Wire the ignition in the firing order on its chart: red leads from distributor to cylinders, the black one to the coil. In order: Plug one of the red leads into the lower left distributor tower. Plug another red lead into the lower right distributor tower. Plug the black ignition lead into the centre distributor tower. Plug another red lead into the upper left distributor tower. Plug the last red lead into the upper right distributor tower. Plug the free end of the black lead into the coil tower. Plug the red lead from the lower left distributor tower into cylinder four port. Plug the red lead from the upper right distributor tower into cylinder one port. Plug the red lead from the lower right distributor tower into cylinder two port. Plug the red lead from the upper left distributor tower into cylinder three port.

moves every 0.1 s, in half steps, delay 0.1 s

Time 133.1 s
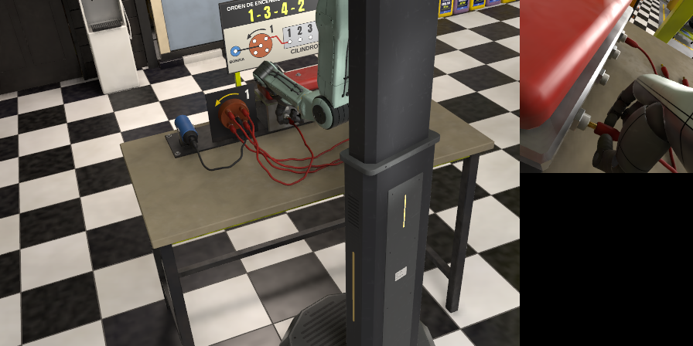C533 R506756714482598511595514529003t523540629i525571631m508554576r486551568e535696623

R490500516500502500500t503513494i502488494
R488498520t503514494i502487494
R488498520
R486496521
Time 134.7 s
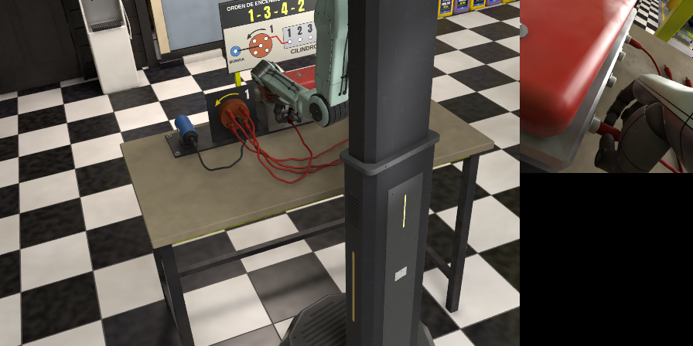C533 R504756717482598511595514528002t521541628i526571631m508554576r486551568e533696626

R503500497
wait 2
Rt501507498i500493497
Rt499500500i500499500
Rt500499500i500501500
hold
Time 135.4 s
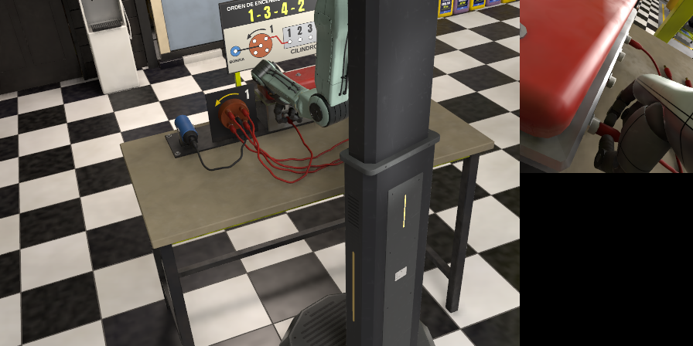C533 R504756717482598511595514528004t520539629i526572632m508554576r486551568e533696626

Rt500500499i500501499
Rt500500499
Rt500496500i500505500m500500501r500500501
Rt501492501i499509500m500499506r500498506
Rt501490502i498508500m500500507r500499506
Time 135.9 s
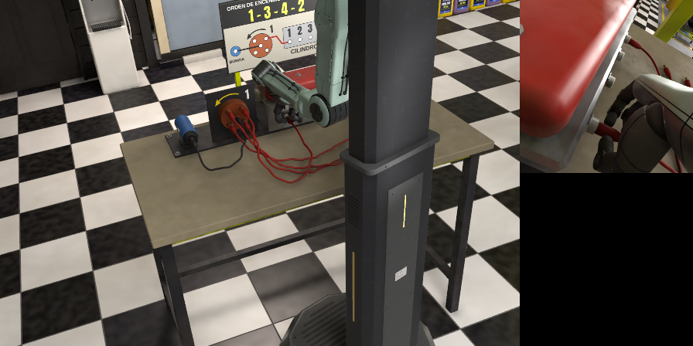C533 R505756717482598511595514528009t521536628i526575631m508554577r486551568e533696626

Rt501496500i498504499m500500507r500499506
Rt500501500m500500507r500499506
Rt500503499m499499506r500499505
R502490499r500499504
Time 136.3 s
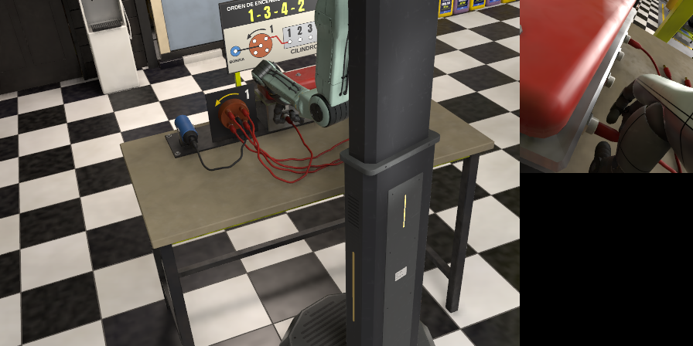C533 R505756717482598511595514528017t522531629i523581630m508553586r486549577e533696626

R505472496
R510454484m500500501
R518442468
R538450464502508499500
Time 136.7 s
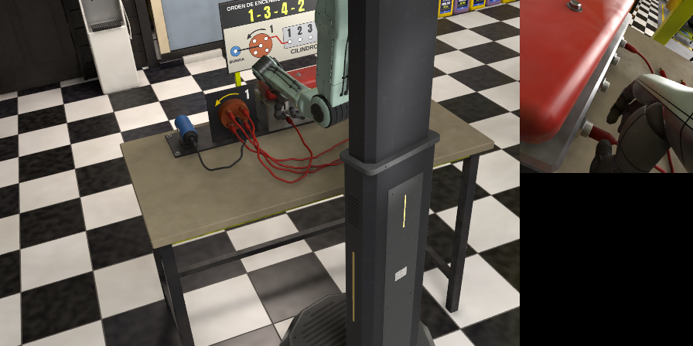C533 R506749714482598511595514528015t522532628i523581630m508552589r486548579e535696622

R565476473502522496500
R584496483501532494500
R591504488502534493500
R591504491502534493500
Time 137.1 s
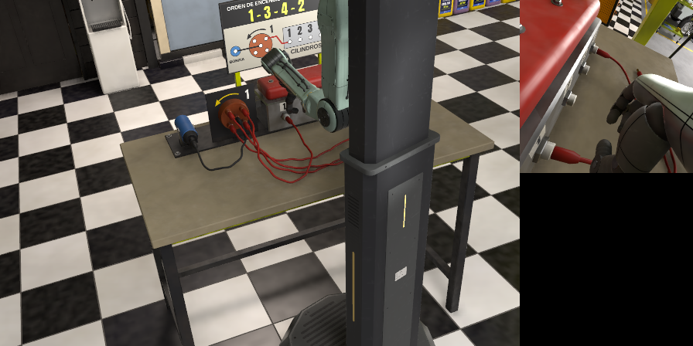C533 R522744709487598515599511511015t522532628i523581630m508552589r486548579e539696617

R591504488502534493500
R588504488504534492500
R585506488504534492500
R586506489504534492500
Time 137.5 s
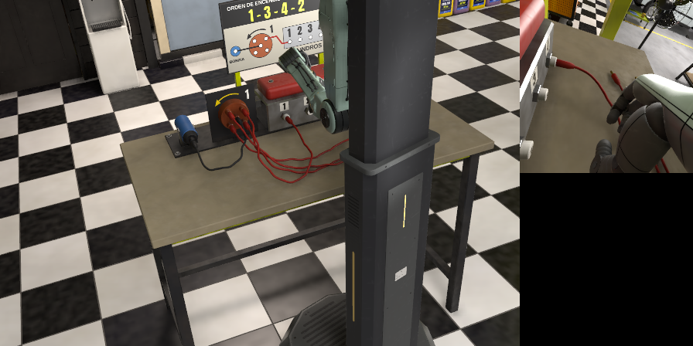C533 R542745707495598520599507486015t522532628i523581630m508552590r486548579e540696615

R589506490504536492500
R589508490504536492500
R589508492504534492500
R589506492504534492500
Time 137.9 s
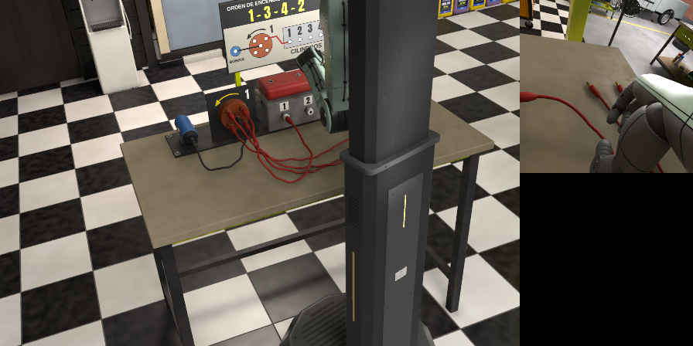C533 R562746705505597522592504461015t522532628i523581630m508552590r486548579e539696616

R588506491504534492500
R588508491502534493500
R588506491502534493500
R576518492502530493500
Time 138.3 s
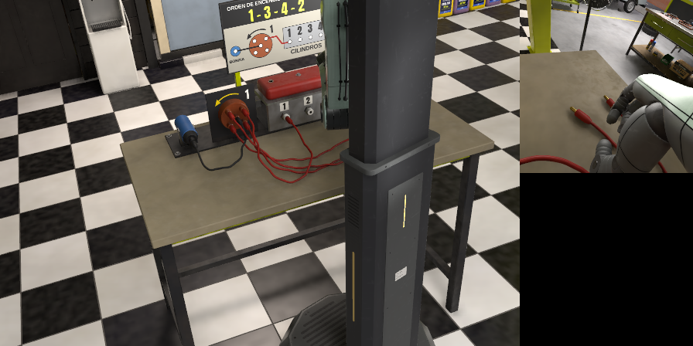C533 R581748703515596522579502439015t522532628i523581630m508552590r486548579e539696621

R552544494502520493500
R529554497501512494500
R512546498
R503528500
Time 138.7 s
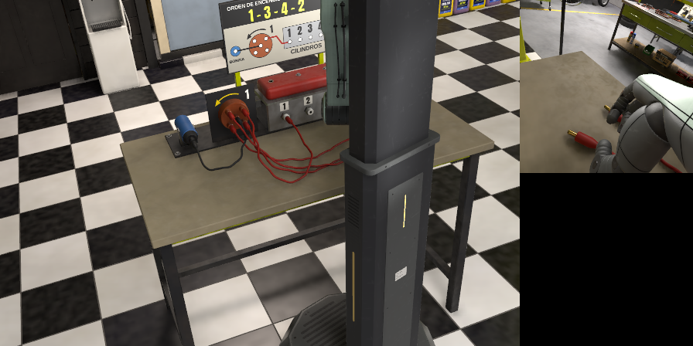C533 R591755702520596520570500429015t522532628i523581630m508552590r486548579e540696625

hold
hold
hold
hold
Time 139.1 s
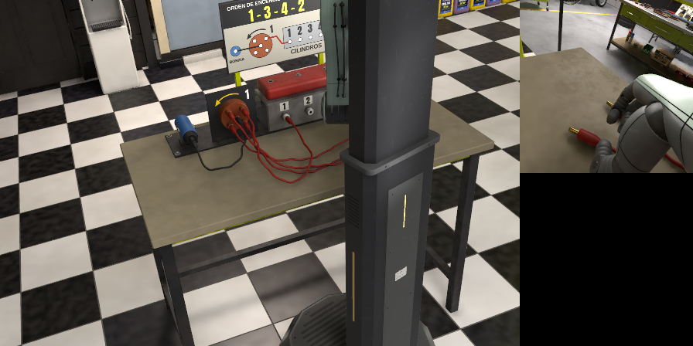C533 R592759702521596520570500429015t522532628i523581630m508552590r486548579e540696625

R509512508
R519524518
R521532519
R517536517t500501500i499499500
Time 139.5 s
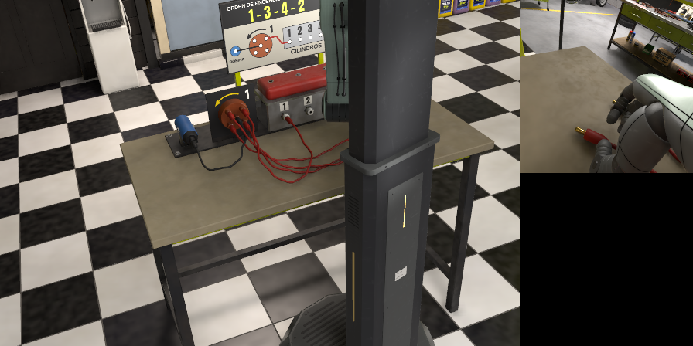C533 R595764704521596520570500429015t522532628i523581630m508552590r486548579e541695629

R510534510t500504500i500496500
R503526503t501502500i500498500m500500499
R499514498t501500500m500501500
R499504498t500501500
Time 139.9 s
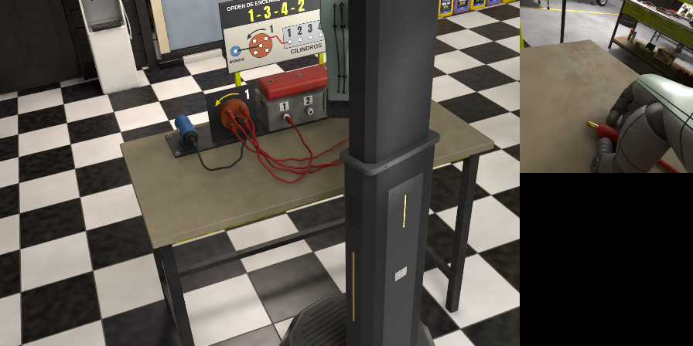C533 R596769706521596520570500428012t523534628i523579630m508552589r486548579e542695632

Ri500498499m500500499
Rt499500500i500499500m500500501
Rt500503500i501496500m500500501
Rt500504500i500496501m500500501
hold
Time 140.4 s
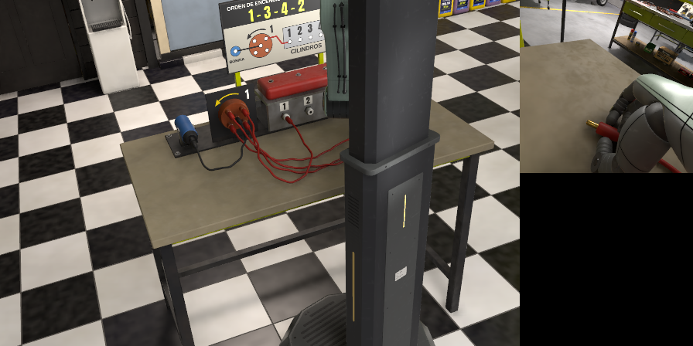C533 R596770706521596520570500429008t522537629i524576630m508553590r486548579e542695632

Ri500495500
Rt500502500i501495500
Rt500497500i500499500
Rt500500499i500499499m500500499
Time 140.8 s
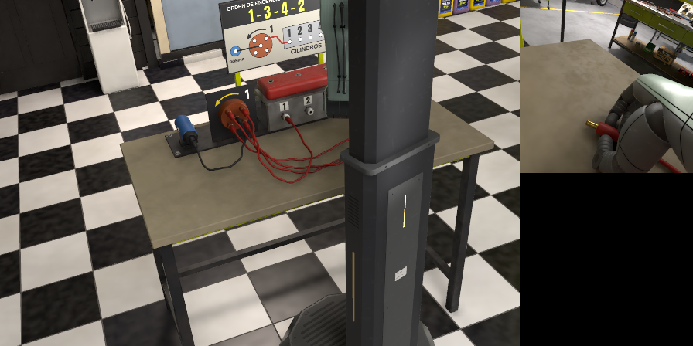C533 R596769706521596520570500429005t522538629i524572631m508552590r486548579e542695632

Rt501503498i501496497m500500496r500500497
Rt501505498i501494497r500500496
Rm500500496
R500496500t500507498i501493498m500500496r500500497
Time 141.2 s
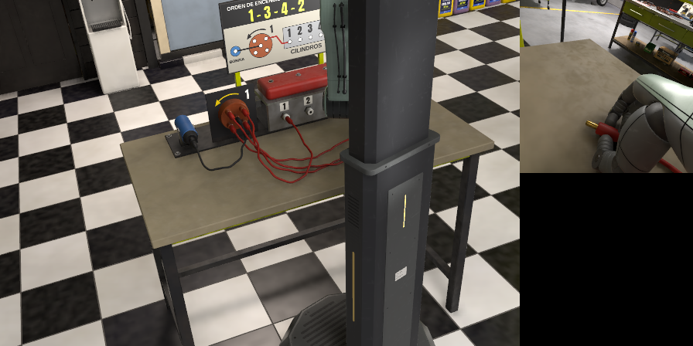C533 R596770706521596520570500429004t523538628i524571630m508553585r486548576e542695632

R500480500t500508497i501493497m500500496r500500497
R497460500i501492497m500500496r500500497
R489440499501496502500t501509497m500500496r500501497
R477432500500488503500m500500496r500501497
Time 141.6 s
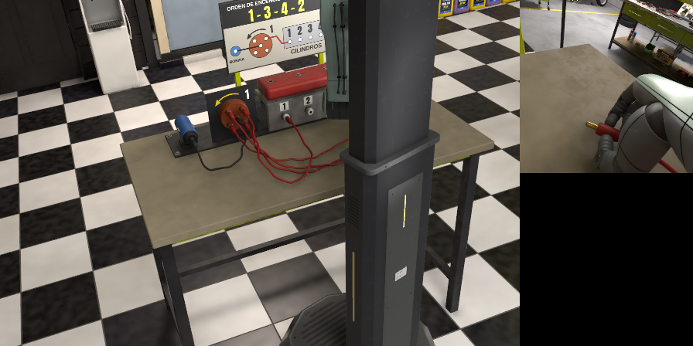C533 R595761706520596521571501430003t522539628i524570630m508553580r486549572e541695629

R458452503497478503500m500500497r500501497
R443478505495470504500m500501497r500501497
R433492503495466507500
R430492503497464505500
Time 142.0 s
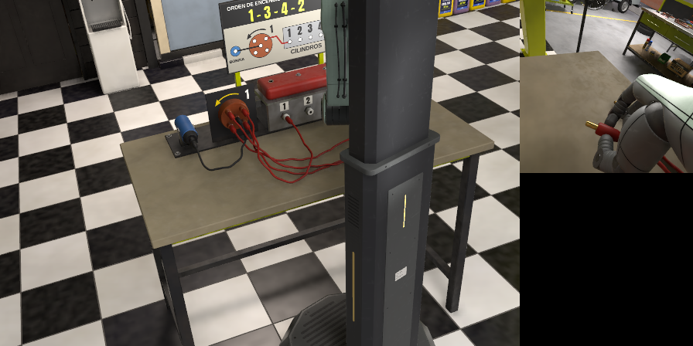C533 R583754707513597522584501446003t522539628i524570631m508554576r486550569e539696622

R434492502497464505500r500502499
R438494503496466508500
R438492506496466508500
R437492505495466507500
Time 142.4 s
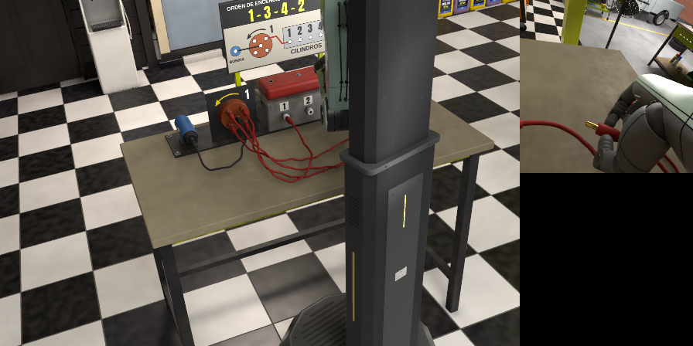C533 R570753707504598521594503467003t522539628i524570631m508554576r486552568e539696616

R437494505497466505500
R437494502498466507500
R434492502496466508500
R433492503496466508500
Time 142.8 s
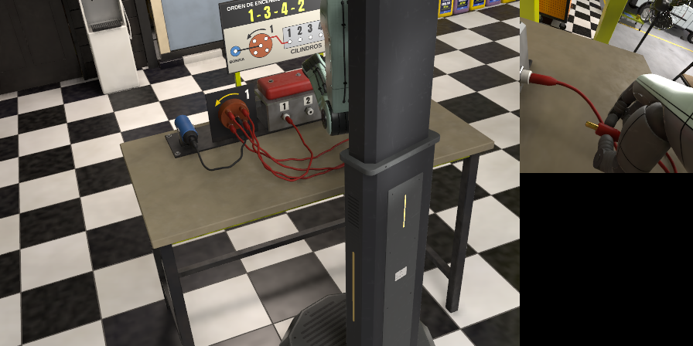C533 R554751708494598517600507496003t522539628i524570631m508554576r486552568e540696610

R434494504496466508500
R433494506496464508500
R432496508496466508500
R437502515497470505500
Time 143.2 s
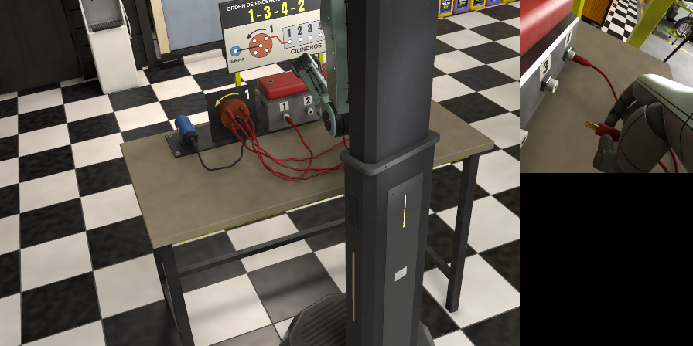C533 R538749709485598512597512522003t521539628i524570631m508554576r486552568e541696609

R453516528498480504500
R469530541498490504500
R480530539500496503500
R490522532
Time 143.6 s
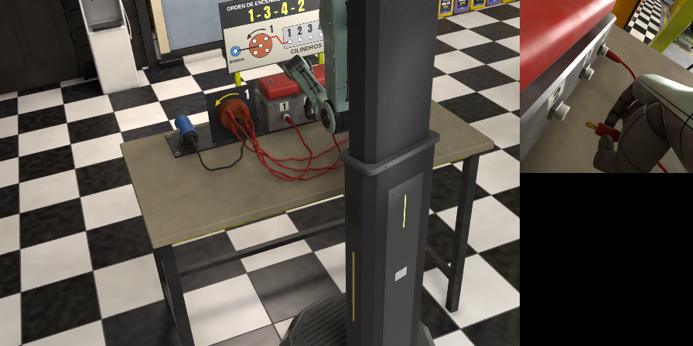C533 R530755716483598508594514532003t521539628i524570631m508554576r486552568e539696616

R495510517
hold
hold
hold
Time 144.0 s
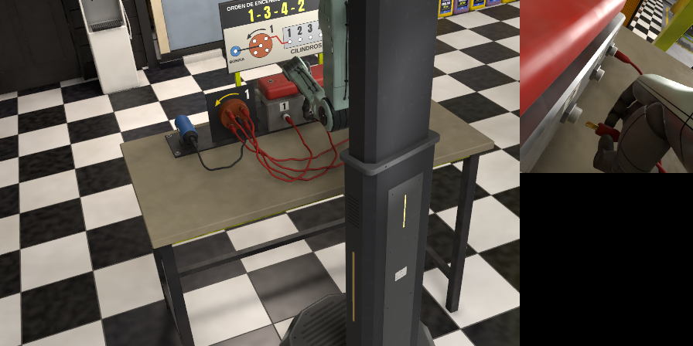C533 R529756718482598509594514532003t521539628i524570631m508554576r486552568e539696618

hold
hold
hold
hold
hold
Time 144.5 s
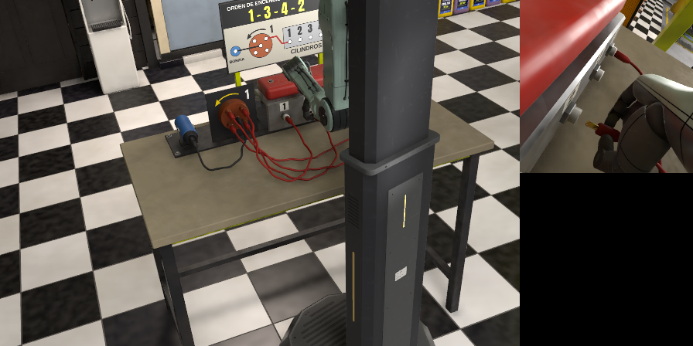C533 R529756718482598509594514532003t521539628i524570631m508554576r486552568e539696617

R499502508t503508496
R497502518
R495500519
R495500517
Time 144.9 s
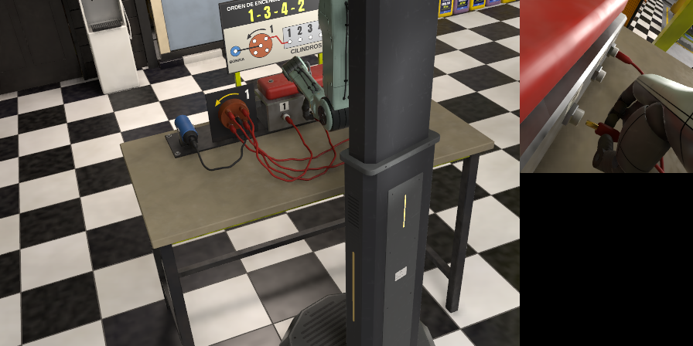C533 R529756721482598509594514532003t523539628i524570630m508554576r486552568e538696620

R497502513
R496500511
hold
hold
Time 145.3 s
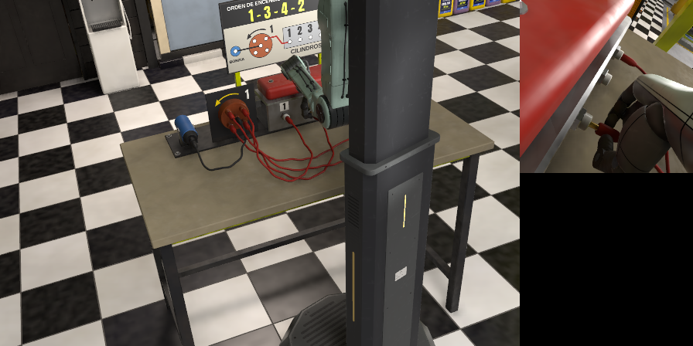C533 R528757723482598509594514532003t522539628i524570630m508554576r486552568e537696622

R499500506
hold
R497498505t503510496i502491495
R492498509500506500500t503512495i502489494
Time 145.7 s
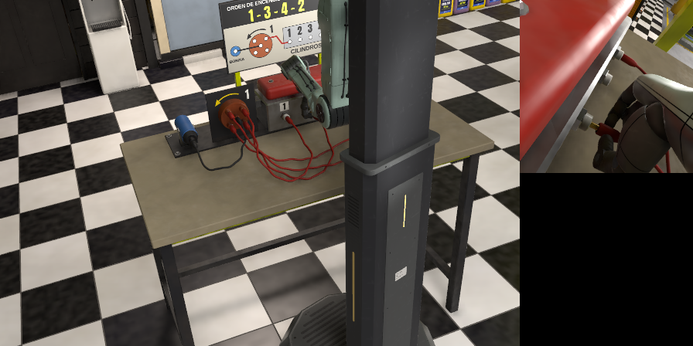C533 R528757723482598509594514532003t522539628i524570630m508554576r486552568e537696622

R487496516500510500500t503513495i502488494
R487496518500508500500
R487496518500506500500
R486496521500504500500
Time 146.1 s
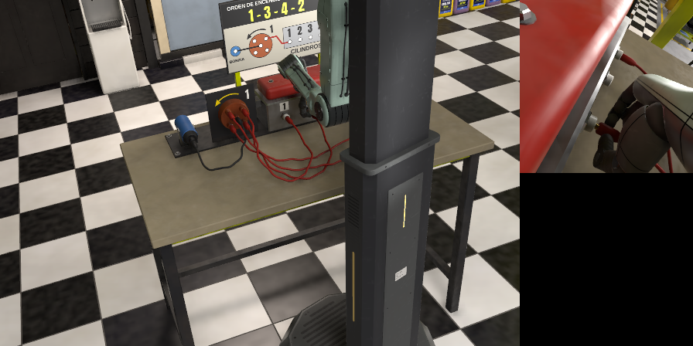C533 R527756724483598510596514526002t521540628i524570631m508554576r486552568e536696626

R486496524
R485496525
R485498525
R486498524
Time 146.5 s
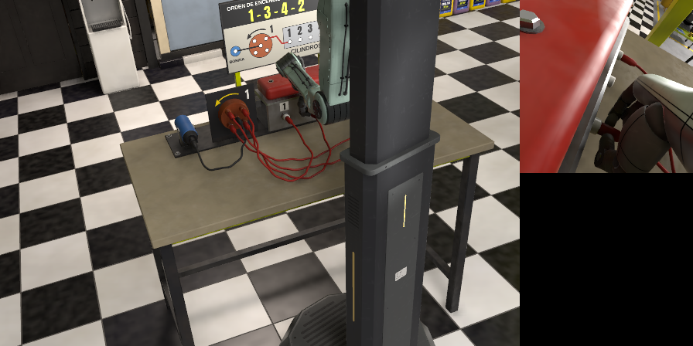C533 R526756726483598510596514524002t520542628i524572631m508554576r486552568e535695628

hold
R492500512
R497502505
R500502500
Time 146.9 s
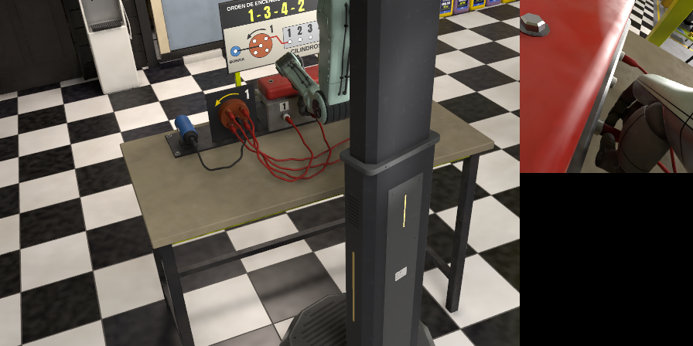C533 R526756727483598510596514524001t520542627i524572631m508554576r486552568e535695629

R500504497t503511496i503486493
R502504496
R505504493
hold
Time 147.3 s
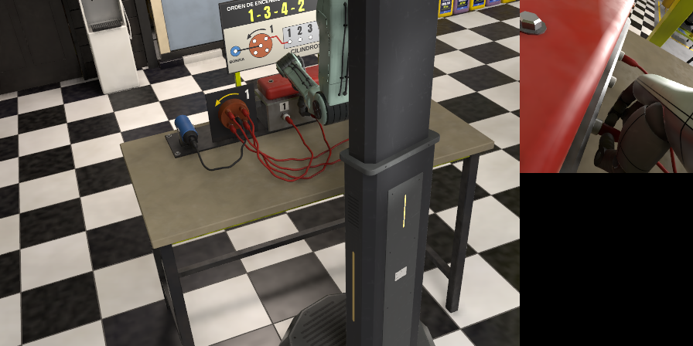C533 R526756726483598511596514525001t522542628i525571631m508554576r486552568e535696627

hold
Rt501509496i501490495
Rt500503499i500496499
Rt500499500i500501500
hold
R501504494
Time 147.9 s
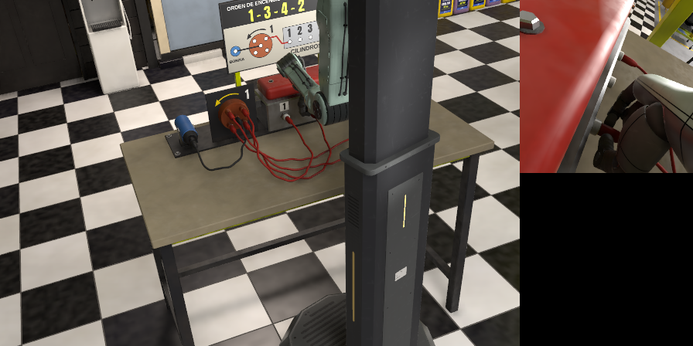C533 R526756726483598510596514525004t522539628i525572631m508554576r486552568e535696627

Rt500499500i500501500
Rt500497501i500503500
Rt500492500i499508499m500499504r500498503
Rt500491501i498509499m500499508r500497507
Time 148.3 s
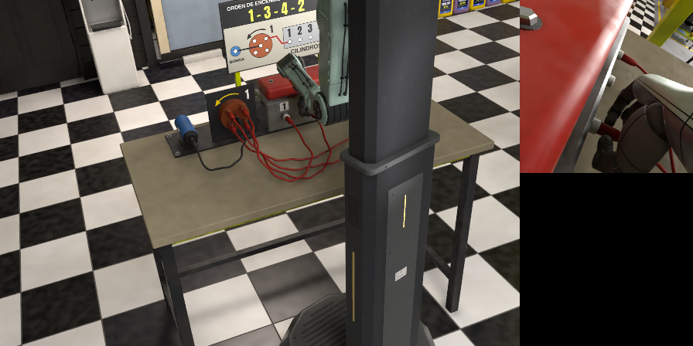C533 R526757725483598510596514525009t522536628i525576631m508553577r486552568e536696626

Rt500494500i498505499m500498509r500497508
R502496499t500499501i499501500m500500507r500498507
R503478497m500500505r500499505
R508458494m500501504
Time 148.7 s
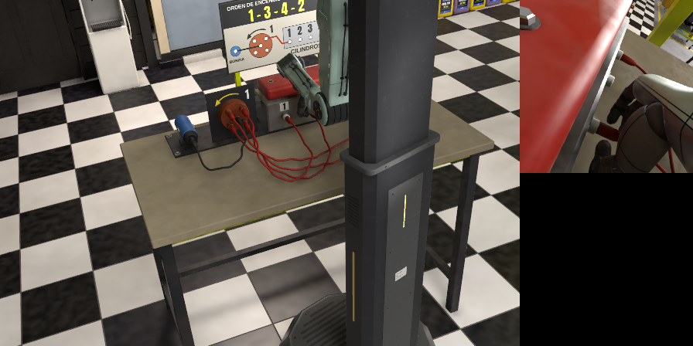C533 R527754725483598510596514525016t522531629i523581630m508552587r486548577e536696626

R520446474500502500500r500500502
R530444455500508500500
R545464454502520496500
R556490458501530494500
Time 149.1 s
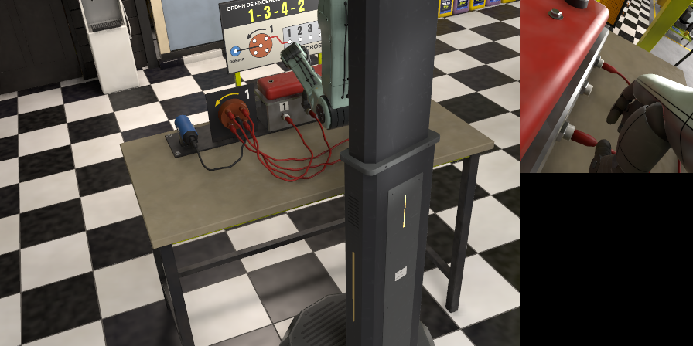C533 R532744718484598512597514520016t522532629i523581630m508553589r486548579e537696621

R561504461501536494500
R562506465502536493500
R562506465502536493500
R564504464502538493500
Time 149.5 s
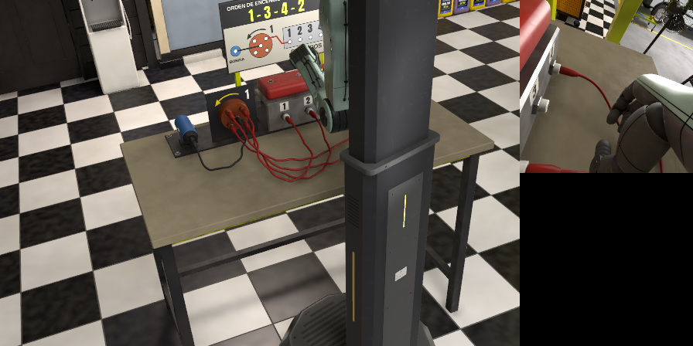C533 R548745709493598517599509491016t522532629i523581630m508553589r486548579e539696615

R564504464502538493500
R561506464501536494500
R562506465501536494500
R562504465501536492500
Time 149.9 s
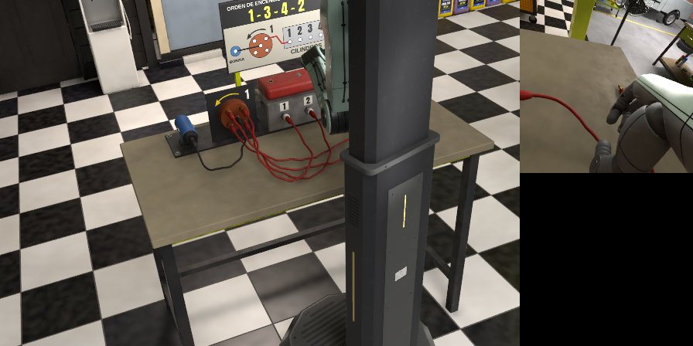C533 R562746701501598520593506463016t522532629i523581630m508553589r486548579e539696612

R560504467501536492500
R559504465502536493500
R562504465502536493500
R563504467502538493500
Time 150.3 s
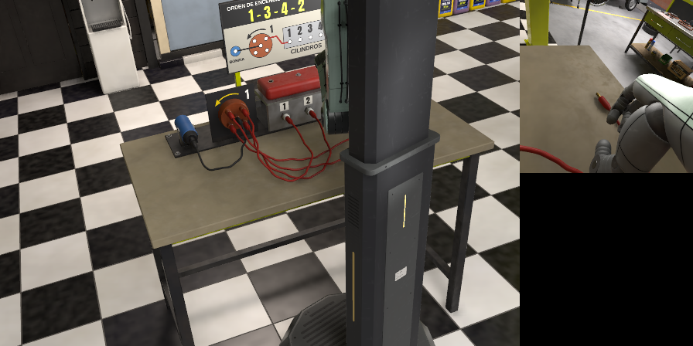C533 R576746693511597520579503439016t522532629i523581630m508553589r486548579e539696612

R560502467502538493500
R559502465501536492500
R562504465499536493500
R560510467501534494500
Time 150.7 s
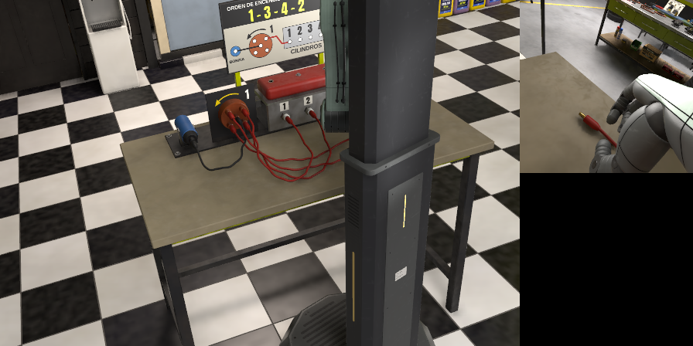C533 R590747686521596516559501419016t522532629i523581630m508553589r486548579e538696615

R547532475501528494500
R531552485501520494500
R515552493500510497500
R503540497
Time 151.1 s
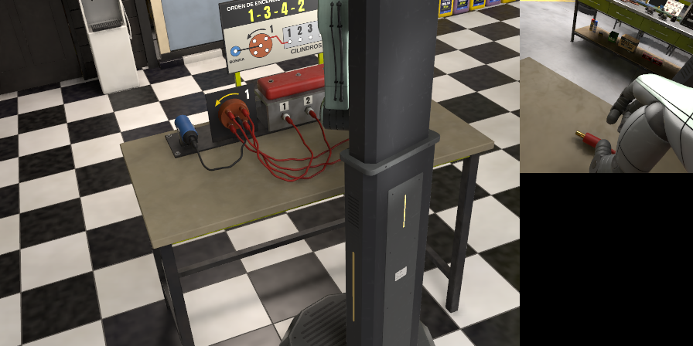C533 R598756681526596513546500411016t522532629i523581630m508553589r486548579e539696618

R500522500
hold
R498500501
hold
R500502500
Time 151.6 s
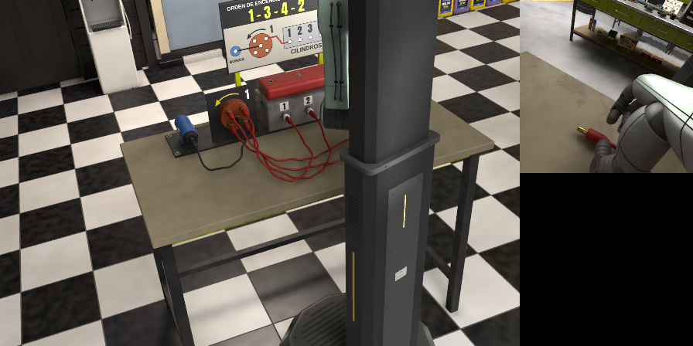C533 R598759681526596513546500411016t522532629i523581630m508553589r486548579e539696618

R507512499500502500500
R514522499500504500500
R516532497
R513538497500502500500t500502500i500498500
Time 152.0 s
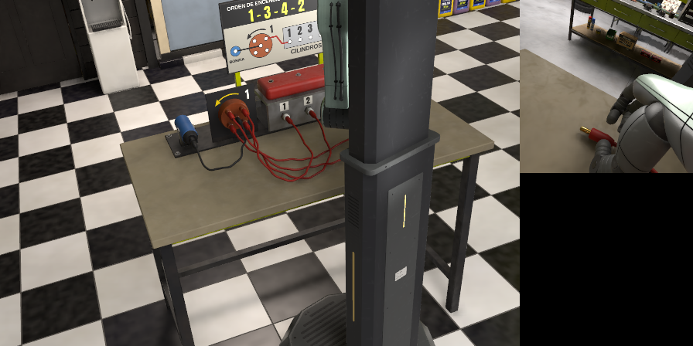C533 R601764681526596513544500410016t522532629i523581630m508553589r486548579e540696620

R507534499t500503500i500499500
R500524500t500502499i500498499m500500499
R499512498i500499500m500500501
Rt500501500i500500501
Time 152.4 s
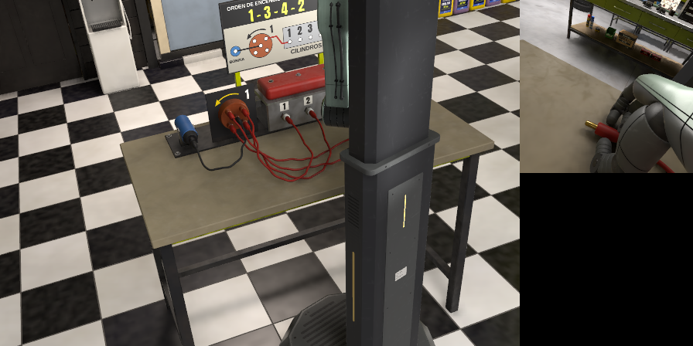C533 R601770681526596513544500410012t522534628i523579630m508553589r486548579e540696621

R500500500t500501500i500498500m500499500
Rt500504499i501495498m500499496r500500497
Rt500503499i501496499r500500496
Rm500500496
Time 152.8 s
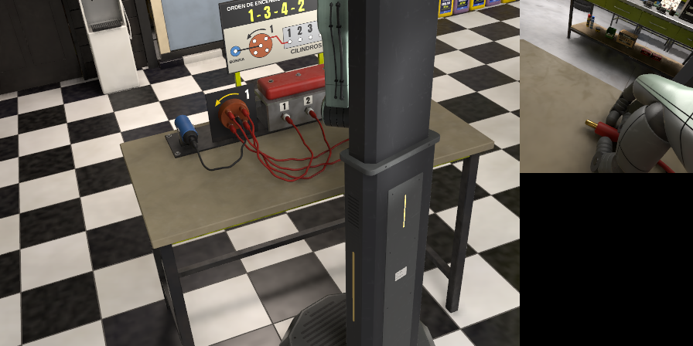C533 R601770681526596513544500410007t523537628i524575629m508552586r486548577e540696621

Rt500502500i500498500m500500496r500500497
Rt500500501i500499501m500501504r500500504
Rt500502501i500497501
Rt500503501i500496501
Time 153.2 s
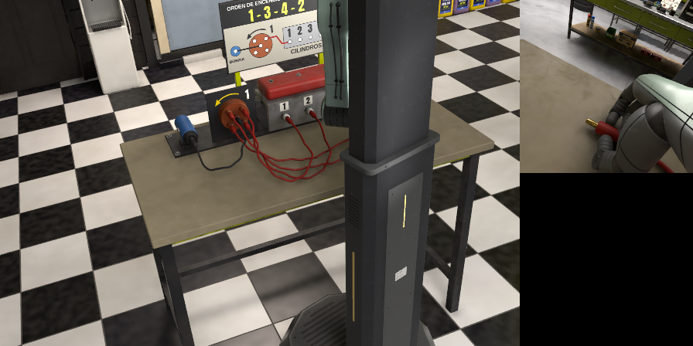C533 R601770681526596513544500410005t523538628i524574630m508552588r486548578e540696621

Ri500498500
Rt500501499i500499499
Rt500503498i501496498m500500497r500501497
Rt500505497i501494497m500500496r500500496
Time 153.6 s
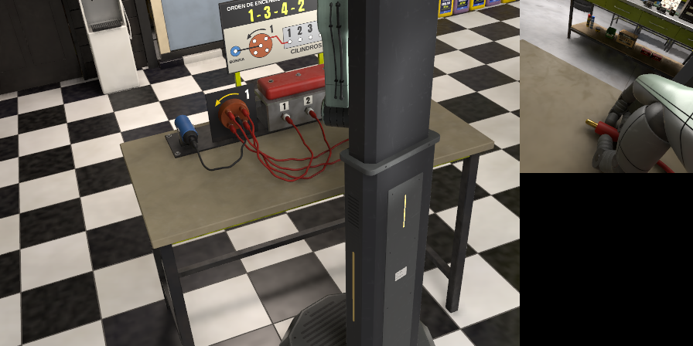C533 R601769681526596513544500410004t523539629i524573631m508553589r486548580e540696621

hold
Rt501506498i501494498m500500496r500500497
Rm500500496r500500497
R500496500t501507498i501493497m500500496r500500497
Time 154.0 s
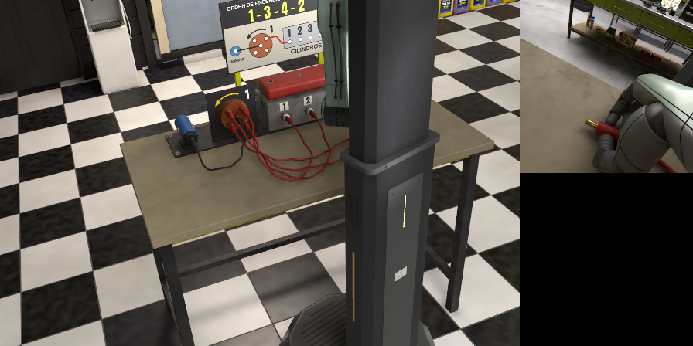C533 R601770681526596513544500410003t522540628i524571630m508553584r486548575e540696621

R500480500t501508497i501492496m500500496r500501497
R498460501t501509497m500500496r500501497
R492440506500494500500i502491496r500501497
R485432510498484501500m500500497r500501497
